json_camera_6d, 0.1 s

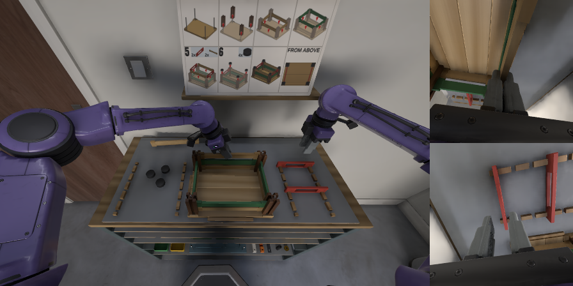R 354 16 605, 0 69 72, -1 72 -69, 26. L 50 43 605, 44 62 65, 1 -72 69, 7. Base. Camera 592, 0 -69 -72
{"right": {"position": [0.354, 0.016, 0.605], "rotation": [1.000, 0.005, -0.005, -0.007, 0.724, -0.689], "gripper": 0.026}, "left": {"position": [0.050, 0.043, 0.605], "rotation": [-0.900, 0.293, 0.324, 0.012, -0.725, 0.689], "gripper": 0.007}, "base": [0.000, 0.000, 0.000]}

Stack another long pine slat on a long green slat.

{"right": {"position": [0.354, 0.016, 0.605], "rotation": [1.000, 0.006, -0.007, -0.009, 0.724, -0.690], "gripper": 0.026}, "left": {"position": [0.050, 0.046, 0.608], "rotation": [-0.900, 0.293, 0.324, 0.012, -0.725, 0.689], "gripper": 0.000}, "base": [0.000, 0.000, 0.000]}
